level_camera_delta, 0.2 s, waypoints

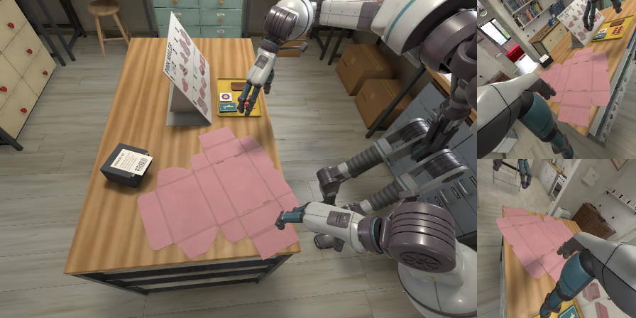R 103 584 662, 0 100 0, -59 0 -80, 119, tips 21 -13 152, 30 130 154, 6 130 155. L 217 578 176, 0 100 0, 90 0 -45, 119, tips 21 14 152, 30 -130 154, 6 -130 154. Base. Camera 1574, 5 83 56, 100 -6 0

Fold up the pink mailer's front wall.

R500500500500502500500t500500500 L500501500 B503446545
